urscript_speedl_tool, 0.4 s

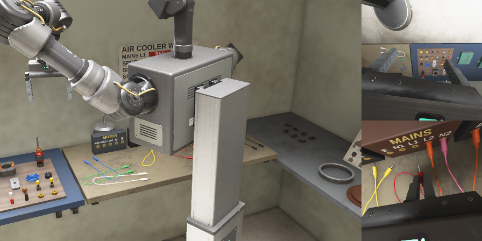R 17 900 1939, -18 91 37, 89 0 45, 11. L -415 463 1267, 0 100 0, -97 0 -22, 110. Base. Camera 969, 1 39 92, 100 -2 0

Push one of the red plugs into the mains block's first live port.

speedl(in_tool([0.008, 0.000, 0.014, 0.01, -0.14, 0.03]), a=5) # right
rq_move(239) # right
speedl(in_tool([0.000, 0.000, 0.000, 0.00, 0.00, 0.00]), a=5) # left
rq_move(0) # left
set_base([0.000, 0.000, 0.000])
